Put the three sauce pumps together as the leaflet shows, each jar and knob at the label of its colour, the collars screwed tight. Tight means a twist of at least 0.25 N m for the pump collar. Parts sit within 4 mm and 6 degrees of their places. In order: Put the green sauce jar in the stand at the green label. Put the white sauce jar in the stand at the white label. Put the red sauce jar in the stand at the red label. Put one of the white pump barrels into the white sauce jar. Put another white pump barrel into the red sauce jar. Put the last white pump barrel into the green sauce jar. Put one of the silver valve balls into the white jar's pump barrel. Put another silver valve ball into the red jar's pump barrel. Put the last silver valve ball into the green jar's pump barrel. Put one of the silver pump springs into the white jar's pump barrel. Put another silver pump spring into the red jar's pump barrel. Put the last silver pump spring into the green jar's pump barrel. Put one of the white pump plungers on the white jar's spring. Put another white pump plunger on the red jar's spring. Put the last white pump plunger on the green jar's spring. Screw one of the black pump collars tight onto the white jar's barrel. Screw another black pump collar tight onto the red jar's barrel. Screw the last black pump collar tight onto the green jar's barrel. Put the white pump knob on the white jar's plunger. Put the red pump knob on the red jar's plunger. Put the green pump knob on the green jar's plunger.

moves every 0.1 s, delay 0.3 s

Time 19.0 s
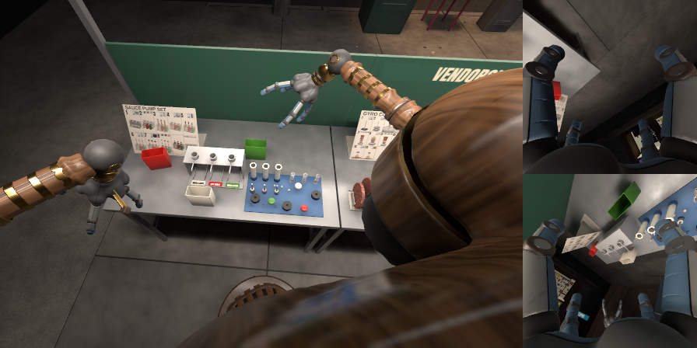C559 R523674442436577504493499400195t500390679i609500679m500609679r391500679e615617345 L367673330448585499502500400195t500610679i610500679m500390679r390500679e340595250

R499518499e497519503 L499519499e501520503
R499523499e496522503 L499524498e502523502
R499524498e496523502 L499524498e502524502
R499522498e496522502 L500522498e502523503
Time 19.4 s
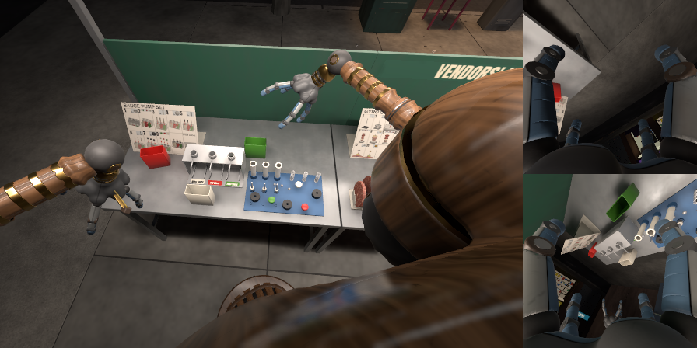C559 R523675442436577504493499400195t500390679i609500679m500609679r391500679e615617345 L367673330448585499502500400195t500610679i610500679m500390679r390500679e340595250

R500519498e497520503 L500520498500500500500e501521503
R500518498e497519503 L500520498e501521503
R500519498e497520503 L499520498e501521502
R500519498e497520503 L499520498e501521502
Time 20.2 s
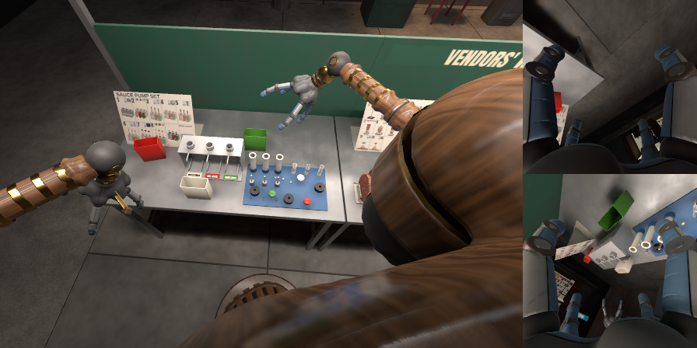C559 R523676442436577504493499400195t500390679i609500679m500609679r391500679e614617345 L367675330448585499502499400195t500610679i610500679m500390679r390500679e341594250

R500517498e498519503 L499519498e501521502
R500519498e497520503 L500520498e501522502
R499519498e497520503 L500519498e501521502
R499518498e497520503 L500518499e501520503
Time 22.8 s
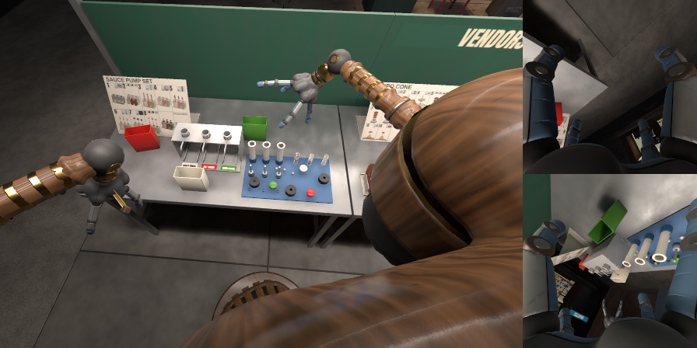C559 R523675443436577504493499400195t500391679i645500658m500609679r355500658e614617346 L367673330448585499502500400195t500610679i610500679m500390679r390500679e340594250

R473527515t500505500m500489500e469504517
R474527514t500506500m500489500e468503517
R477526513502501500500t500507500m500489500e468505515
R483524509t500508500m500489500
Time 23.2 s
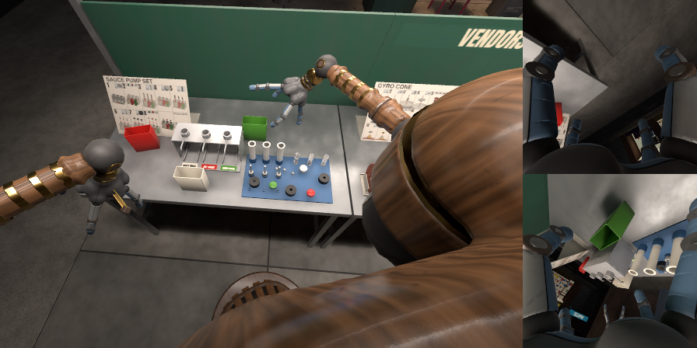C559 R514683448436577504493499400169t500405679i646500657m500594679r354500657e603620352 L367673330448585499502500400195t500610679i610500679m500390679r390500679e340594250

R492521504t500508500m500489500
R497515501t500508500m500489500
R499506499t500508500m500489500
R500500499t500508500m500488500
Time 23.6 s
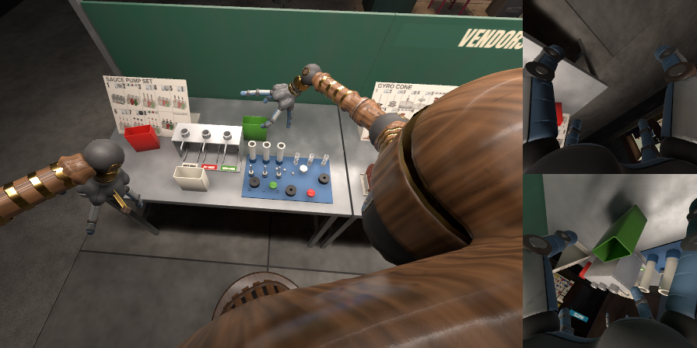C559 R504696455435576504493499400147t500413679i646500657m500580679r354500657e591622358 L368673330448585499502499400195t500610679i610500679m500390679r390500679e341594250

Rt500508500m500488500
Rt500508500m500489500
Rt500511500m500494500
Rt500512500m500496500
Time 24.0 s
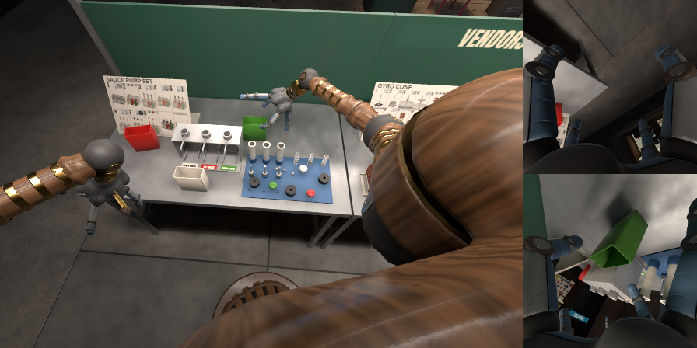C559 R502702456436576505493500400121t500425679i646500657m500565679r354500657e588624358 L368673330448585499502500400195t500610679i610500679m500390679r390500679e340594250

Rt500512500
Rt500504499i499500501m500492498r501500501
R500499499t500502500i501500500m500500499r499500500
R500505499t500502500m500501500
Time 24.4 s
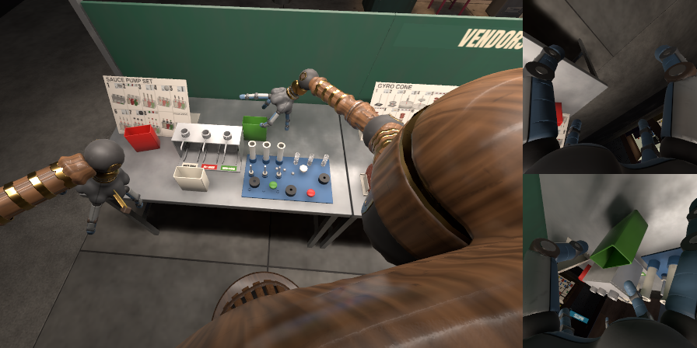C559 R502702456436576505492500400099t500437679i646500657m500556679r354500657e588624358 L368673330448585499502500400195t500610679i610500679m500390679r390500679e340594250

R499513499t500503500
R498518499500500499500i499500501
R498519499t500502500m500498500
R500519499500500500500t500508500m500492500
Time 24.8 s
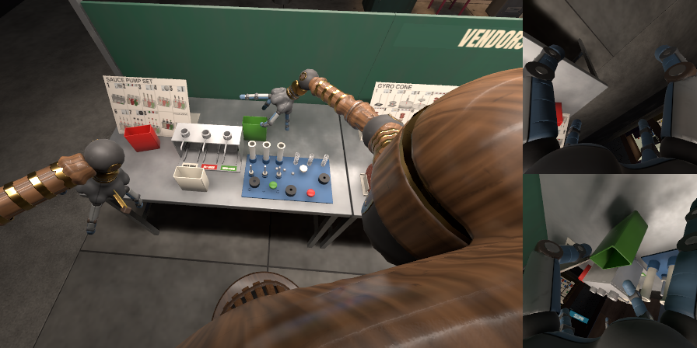C559 R503702456436576505492500400090t500442679i647500657m500552678r354500657e587624358 L368673330448585499502500400195t500610679i610500679m500390679r390500679e340594250

R500517499t500512500m500488500
R500509499t500512500m500488500
R500502498t500512500m500488500
Rt500512500m500488500
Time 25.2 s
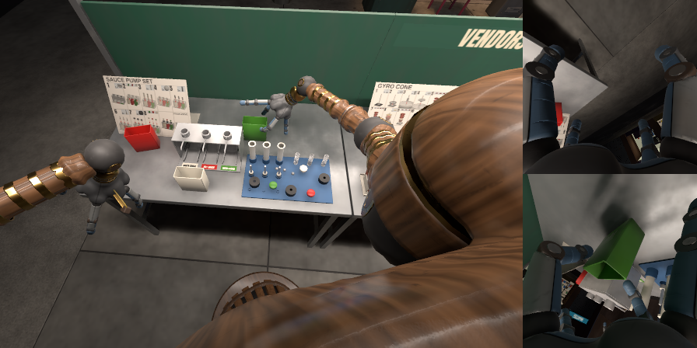C559 R502712456436577504493500400084t500447679i646500658m500552679r353500657e582627359 L368673330448585499502500400195t500610679i610500679m500390679r390500679e341594250

Rt500506498i499500501m500491497r502500502
R499498498t500513493i496500503m500480490r506500505
Rt500521488i492500506m500468482r507500506
Rt500523488i492500506m500468482r508500506
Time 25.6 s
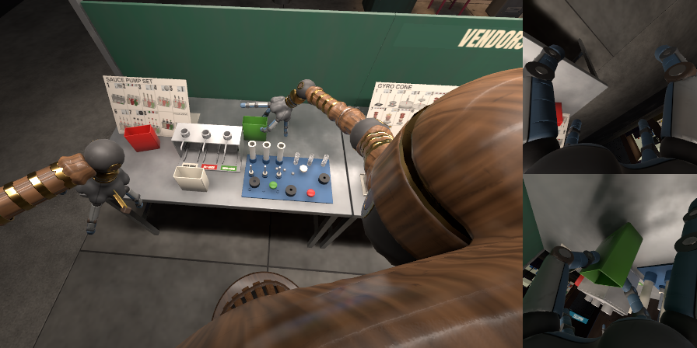C559 R502715456436577505493500400055t500463679i646500658m500538679r353500657e580628359 L368673330448585499502500400195t500610679i610500679m500390679r390500679e341594250

Rt500523488i492500506m500467482r508500506
Rt500523488i492500506r508500506
Ri492500505m499467482r508500505
Ri492500505r508500505
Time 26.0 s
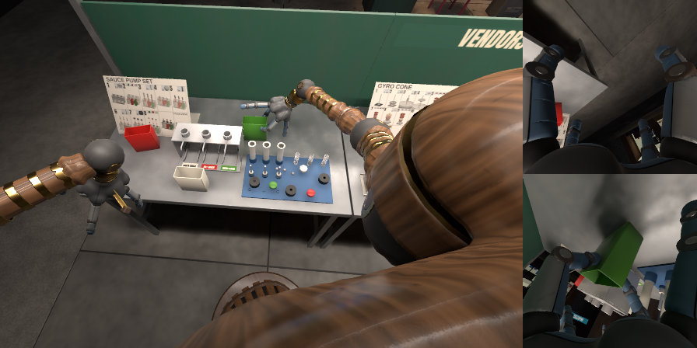C559 R502715456436577505493500400051t500464678i639500663m500535678r360500663e580628358 L368673330448585499502500400195t500610679i610500679m500390679r390500679e341594250

R501498499i492500505r508500505
Ri492500505r508500505
R500498498i491500505r509500505
hold
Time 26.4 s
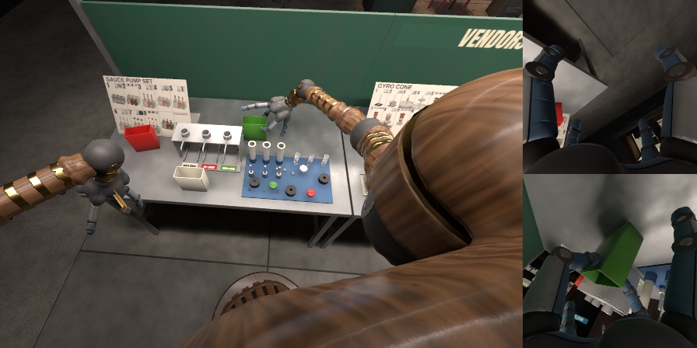C559 R502715456436577505493500400051t500464678i630500669m500535678r369500669e580628359 L368673330448585499502500400195t500610679i610500679m500390679r390500679e340594250

hold
R499487499i497500501m500467482r504500501e502492505
R499473499
R500460498
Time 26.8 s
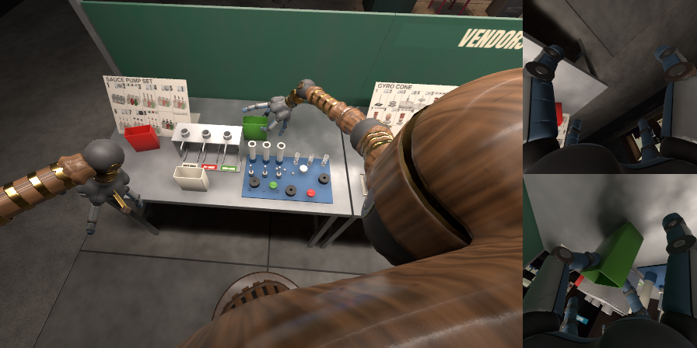C559 R502715456436577505493500400051t500465677i619500676m500535678r380500675e580628358 L368673330448585499502500400195t500610679i610500679m500390679r390500679e340594250

R500452497
R500447497e517480506
R500445497e516477507
R500445495e515479505
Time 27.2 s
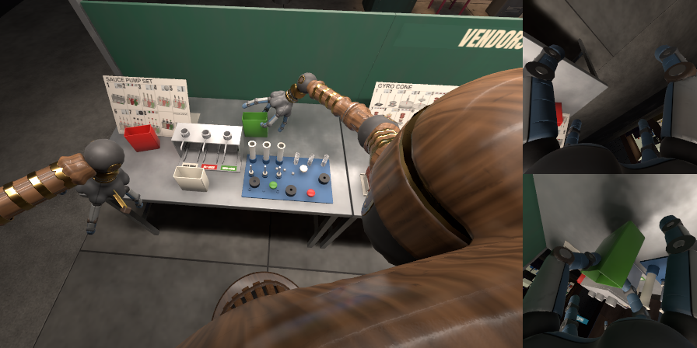C559 R502707456436577505492500400051t500465677i616500677m501535678r384500677e586624358 L368673330448585499502499400195t500610679i610500679m500390679r390500679e341594250

R500446492e515481503
R499453485e515486499
R498462479500501501500e517491494
R498473475500508501500
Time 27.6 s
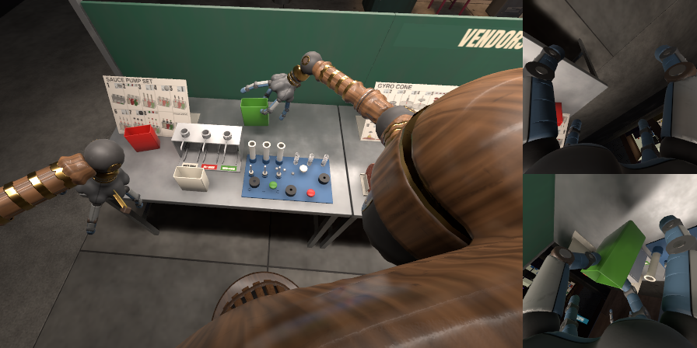C559 R502681455437577505492500400051t500465677i616500677m501535678r384500676e596615359 L368673330448585499502500400195t500610679i610500679m500390679r390500679e340594250

R499481473501514502500
R498488469502517503500
R497492465502517503500
R497497462502517502500
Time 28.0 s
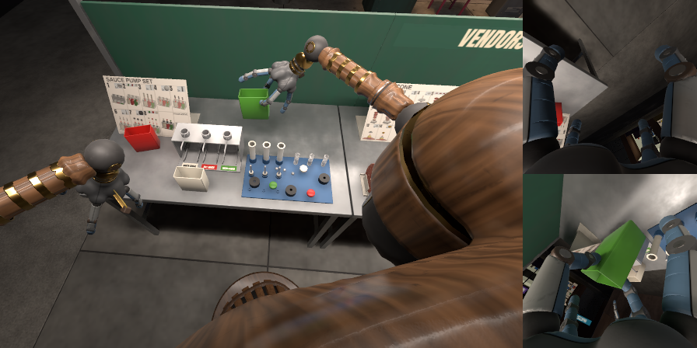C559 R502665448437577510486501401051t500465677i616500677m501535678r384500676e607611355 L368673330448585499502499400195t500610679i610500679m500390679r390500679e340594250

R498501460502517502500
R498505458502517503500i499500500m498467482r501500501
R497508456502517502500
R497508456502517502500
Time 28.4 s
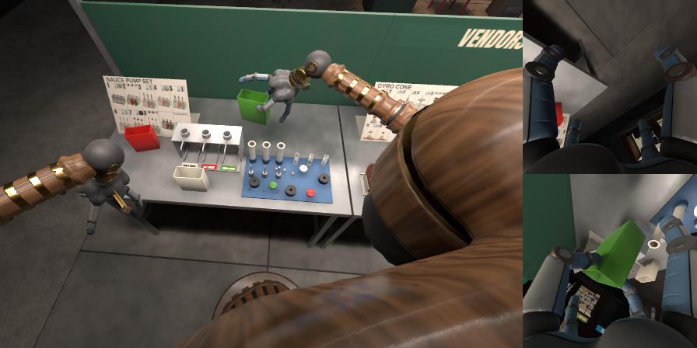C559 R501661434440575529460504409051t500465677i616500677m501535678r384500676e618619340 L367673330448585499502500400195t500610679i610500679m500390679r390500679e340594250

R497507458501517502500
R497507465501514501500
R497506473501510500500
R499504485500505500500
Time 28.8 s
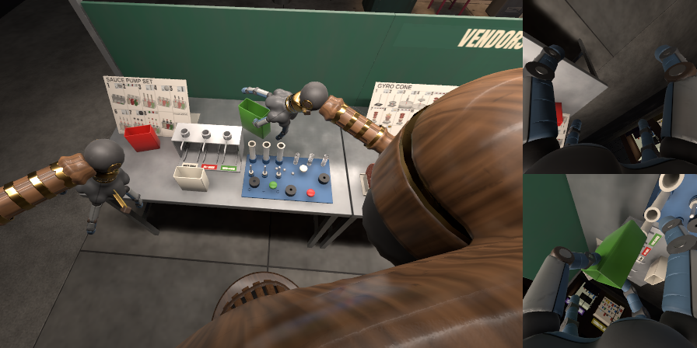C559 R501664416448571548436505423051t500465677i615500677m500535678r385500677e620635321 L367673330448585499502500400195t500610679i610500679m500390679r390500679e340594251

R500502495
hold
hold
R501499499500500500500
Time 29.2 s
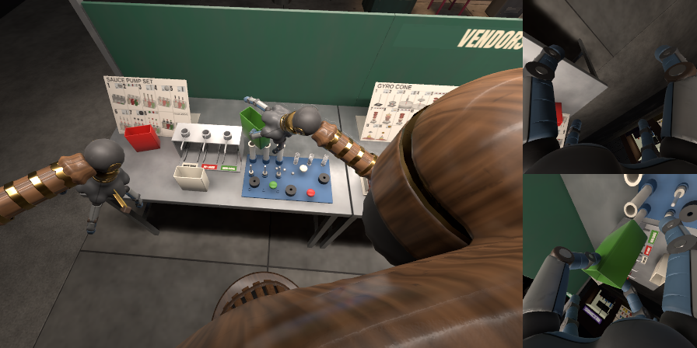C559 R500666405455569557424505435051t500465677i615500677m500535678r385500677e615646309 L367673331448585499502500400195t500610679i610500679m500390679r390500679e341595251

hold
R500499498
hold
R500500499
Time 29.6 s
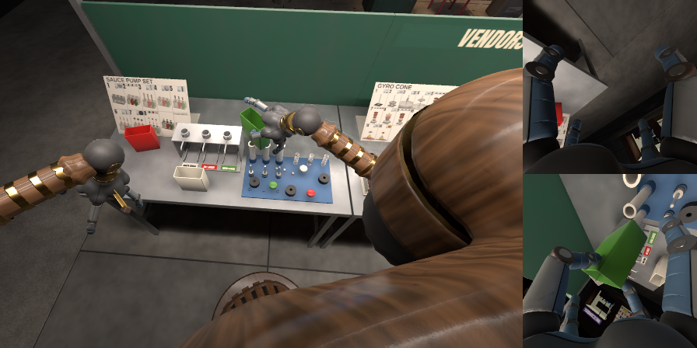C559 R500667405455570556424505435051t500465677i615500677m500535678r385500677e615646309 L367673330448585499502499400195t500610679i610500679m500390679r390500679e340595251

hold
hold
hold
B501502498
